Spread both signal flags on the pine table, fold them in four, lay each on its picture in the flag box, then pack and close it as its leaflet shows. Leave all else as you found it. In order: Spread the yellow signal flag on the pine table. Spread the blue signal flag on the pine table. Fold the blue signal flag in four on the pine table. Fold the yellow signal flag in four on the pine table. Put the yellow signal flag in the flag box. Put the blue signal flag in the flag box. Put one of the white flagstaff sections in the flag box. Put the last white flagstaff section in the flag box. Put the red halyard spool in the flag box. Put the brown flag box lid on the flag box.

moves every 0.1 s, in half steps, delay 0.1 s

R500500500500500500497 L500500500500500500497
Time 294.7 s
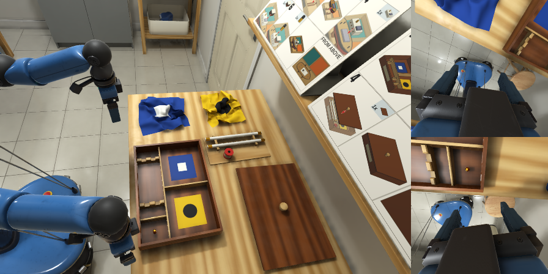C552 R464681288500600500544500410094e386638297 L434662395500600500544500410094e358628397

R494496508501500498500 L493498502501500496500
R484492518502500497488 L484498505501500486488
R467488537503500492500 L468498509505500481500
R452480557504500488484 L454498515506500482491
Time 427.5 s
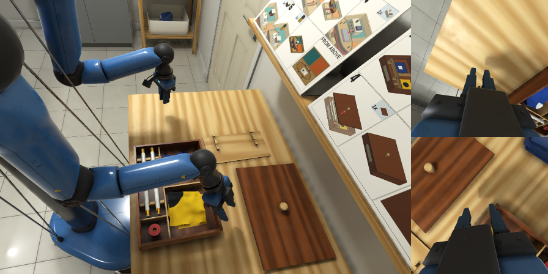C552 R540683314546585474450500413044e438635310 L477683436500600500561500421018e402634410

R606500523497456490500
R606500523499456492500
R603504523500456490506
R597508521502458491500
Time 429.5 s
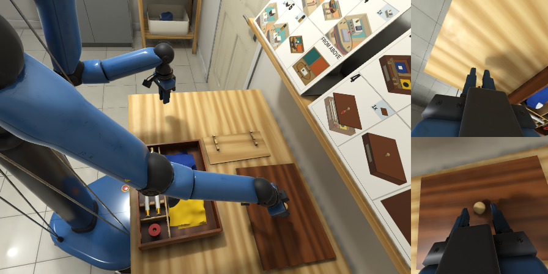C552 R595695326564576512518500402051e484620313 L477683436500600500561500421018e402634410

R510512503
R506508502
hold
hold
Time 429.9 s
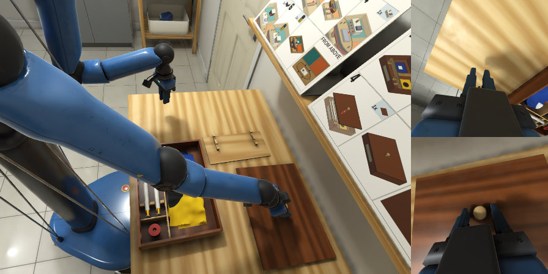C552 R598698326564576512518500402051e490615314 L477683436500600500561500421018e402634410

hold
R500500500500500500460
R500500500500500500460
R501498498500500500460
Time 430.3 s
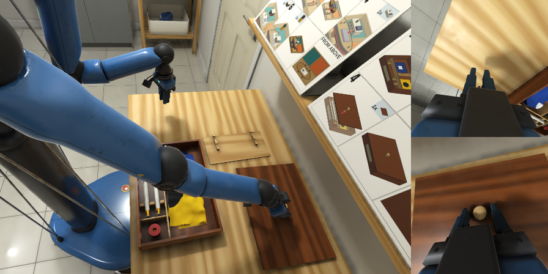C552 R598699326563576512518500402050e491615314 L477683436500600500561500421018e402634410

R500498500500500500460
R500498500500500500470
hold
hold
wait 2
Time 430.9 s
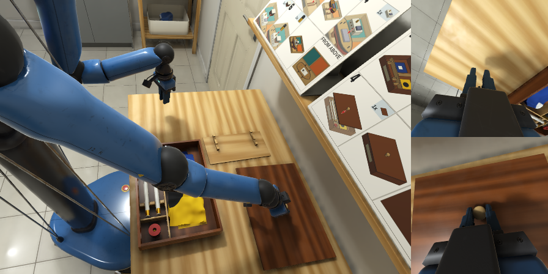C552 R598699326563576512518500402029e491615314 L477683436500600500561500421018e402634410

hold
hold
hold
R502498501
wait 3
R500488500
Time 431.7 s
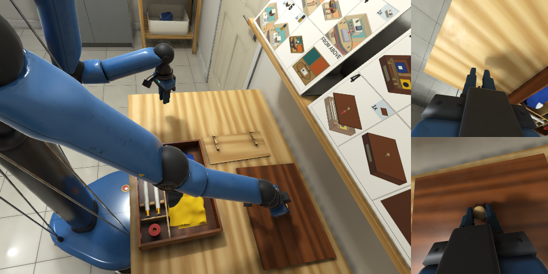C552 R598699326563577512518500402029e491615314 L477683436500600500561500421018e402634410

R500478500
R502458501
R497446500
R496436499
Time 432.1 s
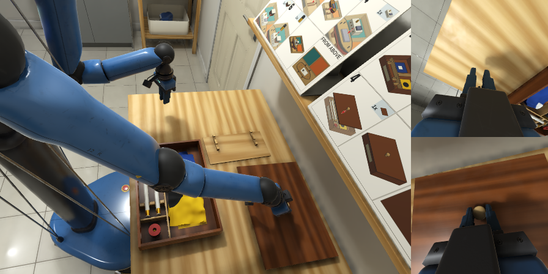C552 R598696326563577512518500402029e488617313 L477683436500600500561500421018e402634410

R493438500
R479450504
R460464507
R438480508
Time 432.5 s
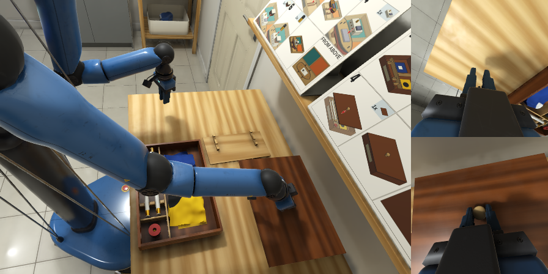C552 R596682327563577512518500402029e480622313 L477683436500600500561500421018e402634410

R424490510
R415496513
R413496512
R413498512500498500500
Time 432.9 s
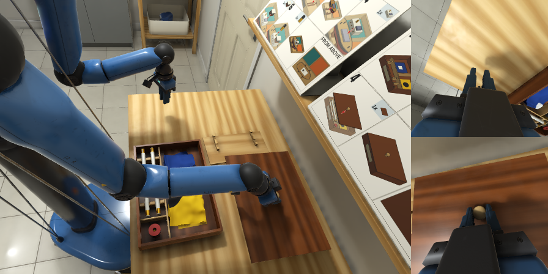C552 R580680329563577511518500402029e464630312 L477683436500600500561500421018e402634410

R415498513
R415498513
R415498513
R415498513
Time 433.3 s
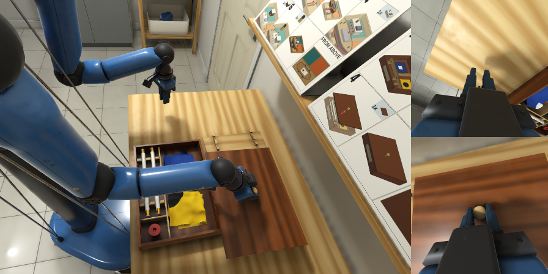C552 R561680331563577512519500402029e445635311 L477683436500600500561500421018e402634410

R415498513501498498500
R413498512
R413498512500498500500
R415498513500498500500
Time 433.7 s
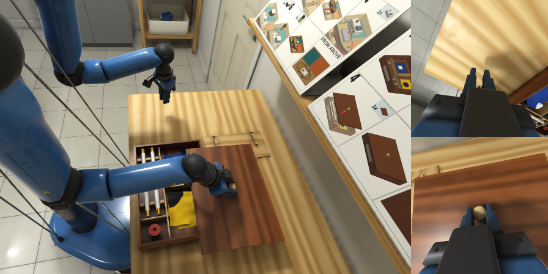C552 R543680334563577512519500402029e428635307 L477683436500600500561500421018e402634410

R415498513500496500500
R415498513
R415496513
R415496513501498498500
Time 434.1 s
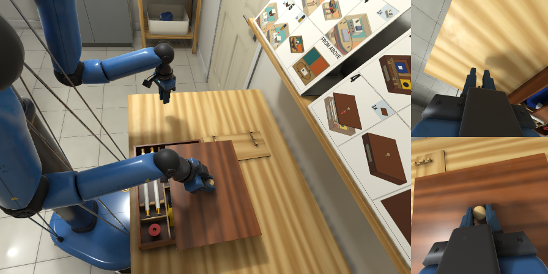C552 R524680337563577513521500402029e412632301 L477683436500600500561500421018e402634410

R416498511501496498500
R419500511502496501500
R424498510
R443498509500498500500
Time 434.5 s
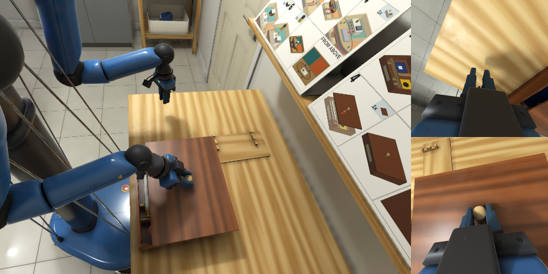C552 R508680339563576514522500402029e401627289 L477683436500600500561500421018e402634410

R462498507
R482498504
hold
hold
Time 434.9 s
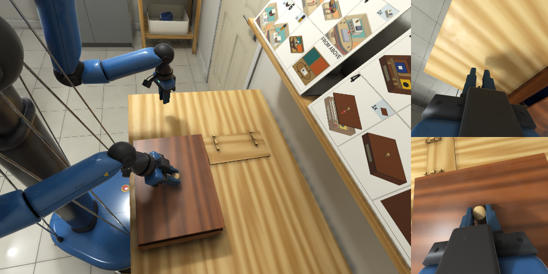C552 R496680341562577515523500403029e400624279 L477683436500600500561500421018e402634410

R500496500
hold
R498500499
R497506500
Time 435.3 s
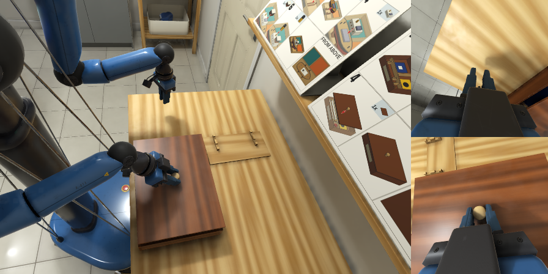C552 R496680341562577515523500403029e400624280 L477683436500600500561500421018e402634410

R497514500
R499518502
R498516499
R498512499
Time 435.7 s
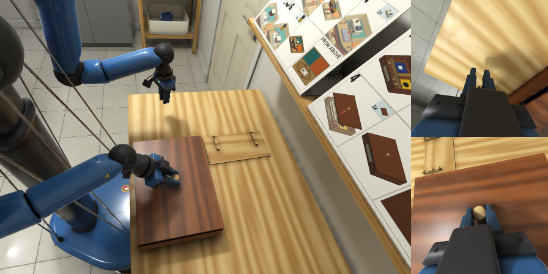C552 R496683341562577515523500403029e401624280 L477683436500600500561500421018e402634410

R498510499
R498508499
R498504499
hold
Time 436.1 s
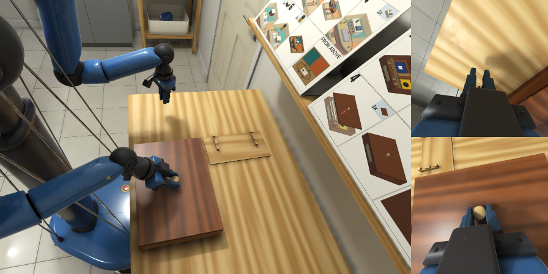C552 R496686341562577515523500403029e401624280 L477683436500600500561500421018e402634410

R499498502
hold
hold
hold
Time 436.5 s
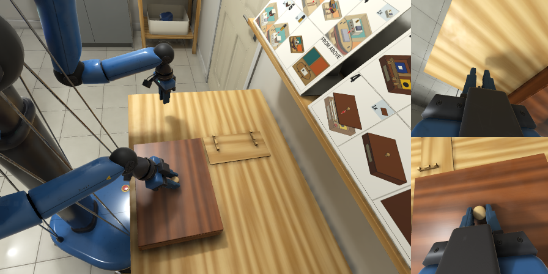C552 R496687341562577515523500403029e401624280 L477683436500600500561500421018e402634410

hold
hold
R497498500
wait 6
R498498499501500498522
R500500500500500500500
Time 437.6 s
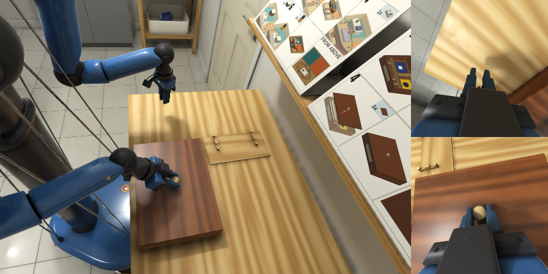C552 R496687341563577515523500403029e401624280 L477683436500600500561500421018e402634410

hold
hold
hold
hold
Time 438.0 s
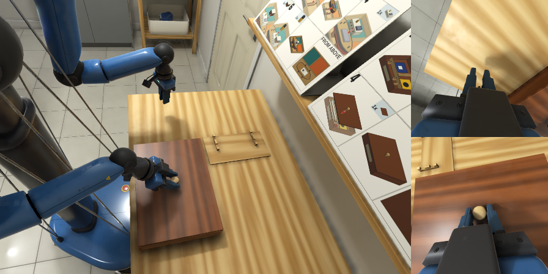C552 R496687341563577515523500403034e401624280 L477683436500600500561500421018e402634410

hold
R496494499
R494486498
R487474498
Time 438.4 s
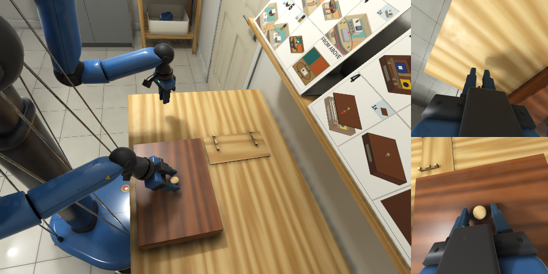C552 R496686341562577515523500403051e401624280 L477683436500600500561500421018e402634410

R478460496
R466450492
R452444487
R444444485
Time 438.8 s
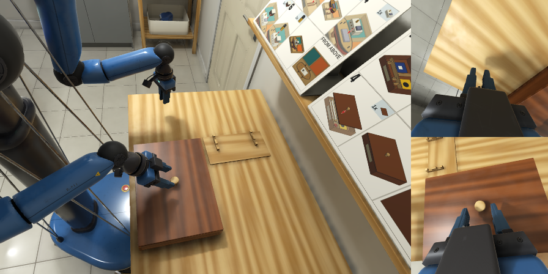C552 R491678340562577515523500403051e400621273 L477683436500600500561500421018e402634410

R442446486
R453454489
R469468491
R484482495
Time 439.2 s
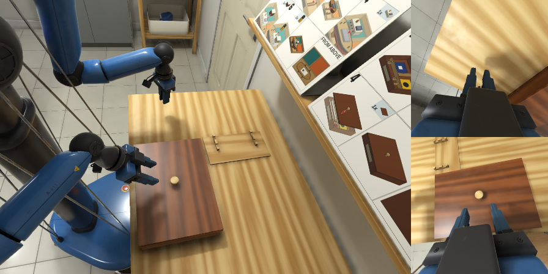C552 R479667337563577515523500403051e408614256 L477683436500600500561500421018e402634410

R493494500
hold
hold
hold
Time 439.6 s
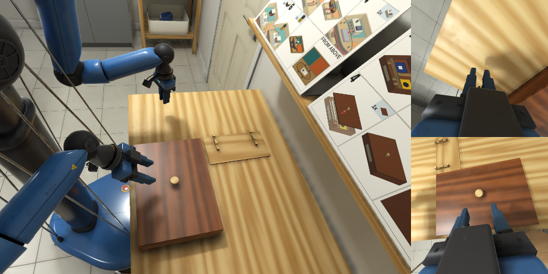C552 R477664336563577515523500403051e413613252 L477683436500600500561500421018e402634410

hold
hold
hold
hold
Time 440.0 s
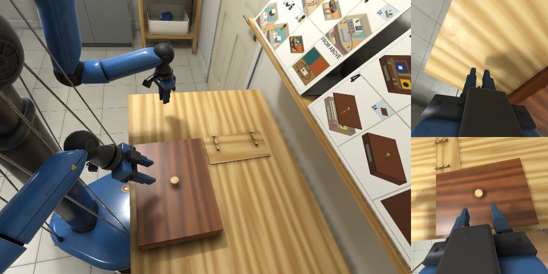C552 R477664336563577515523500403051e413613252 L477683436500600500561500421018e402634410

hold
hold
hold
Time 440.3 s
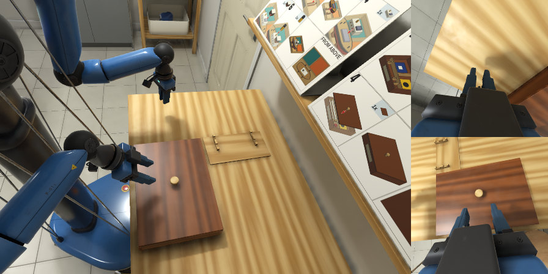C552 R477664336563577515523500403051e413613252 L477683436500600500561500421018e402634410

hold
hold
hold
hold
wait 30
done
